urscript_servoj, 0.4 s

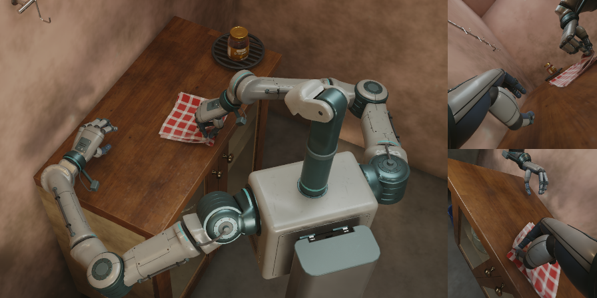R joints 82 22 99 101 -81 -72 29, 462 134 942, -1 -1 -100, 34 94 -2, 0, tips 16 41 121, 17 56 121, 6 33 76, -8 29 68, -17 31 60. L joints 151 113 29 90 -5 -63 -74, 515 413 958, 56 -52 -64, -47 44 -76, 41, tips 15 -16 122, 21 -73 123, 4 -72 123, -13 -73 120, -28 -79 107. Torso joints 775. Camera -656 421 2358, 59 -18 -79, -27 -96 1
servoj([1.4377, 0.3828, 1.7257, 1.7662, -1.4120, -1.2621, 0.5076]) # right
rq_move(255) # right
set_thumb([0.016, 0.041, 0.121]) # right
set_index([0.017, 0.056, 0.121]) # right
set_middle([0.006, 0.033, 0.076]) # right
set_ring([-0.008, 0.029, 0.068]) # right
set_little([-0.017, 0.031, 0.060]) # right
servoj([2.6317, 1.9793, 0.4978, 1.5703, -0.0911, -1.0996, -1.2928]) # left
rq_move(142) # left
set_thumb([0.015, -0.016, 0.122]) # left
set_index([0.021, -0.073, 0.123]) # left
set_middle([0.004, -0.072, 0.123]) # left
set_ring([-0.013, -0.073, 0.120]) # left
set_little([-0.028, -0.079, 0.107]) # left
set_torso([0.775])

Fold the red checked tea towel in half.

servoj([1.4453, 0.4231, 1.7277, 1.7548, -1.4187, -1.2407, 0.5096]) # right
set_thumb([0.016, 0.042, 0.121]) # right
set_index([0.017, 0.055, 0.121]) # right
set_middle([0.006, 0.035, 0.082]) # right
set_ring([-0.009, 0.030, 0.073]) # right
set_little([-0.017, 0.031, 0.066]) # right
set_thumb([0.015, -0.017, 0.122]) # left
set_little([-0.028, -0.080, 0.107]) # left
